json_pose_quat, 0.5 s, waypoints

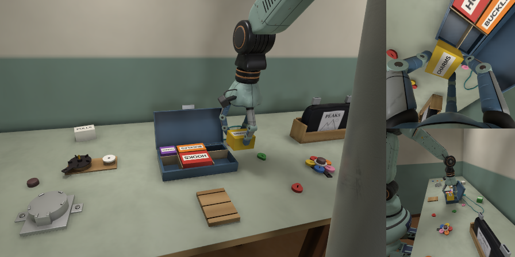R 402 -8 99, 4 -1 -100, 100 -7 4, 52, tips 0 -48 146, 22 16 151, -21 16 151. Base. Camera -95 313 386, 84 -31 -44, -33 -94 4
{"arm": {"position": [0.402, -0.008, 0.099], "rotation": [0.018, 0.731, 0.683, 0.010], "gripper": 0.052, "thumb": [0.000, -0.048, 0.146], "index": [0.022, 0.016, 0.151], "middle": [-0.021, 0.016, 0.151]}, "base": [0.000, 0.000, 0.000]}

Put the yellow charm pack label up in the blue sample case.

{"arm": {"position": [0.403, 0.045, 0.077], "rotation": [0.015, 0.730, 0.684, 0.012], "gripper": 0.037, "thumb": [0.000, -0.037, 0.144], "index": [0.021, 0.010, 0.150], "middle": [-0.020, 0.010, 0.150]}}
